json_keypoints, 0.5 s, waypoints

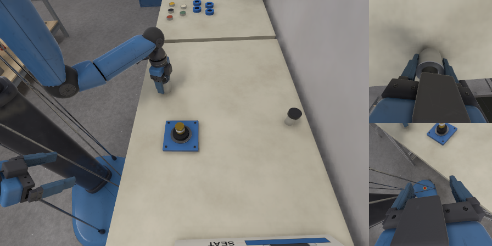R 237 25 172, 4 70 -71, 100 -5 0, 94. L 132 501 30, 0 0 -100, 34 -94 0, 58. Base. Camera 628 121 634, -40 39 -83, 76 64 -7
{"right": {"points": [231.9, -60.0, 257.4, 179.7, 27.5, 172.1, 293.5, 21.5, 172.5]}, "left": {"points": [131.9, 501.3, 149.7, 145.6, 464.1, 29.8, 118.6, 537.7, 29.6]}, "base": [0.0, 0.0, 0.000]}

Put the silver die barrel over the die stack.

{"right": {"points": [231.8, -60.6, 257.5, 179.6, 27.0, 172.3, 293.4, 21.0, 172.7]}, "left": {"points": [133.0, 500.8, 193.5, 145.1, 468.7, 73.5, 121.6, 532.9, 73.5]}, "base": [-0.1, -0.1, 0.000]}
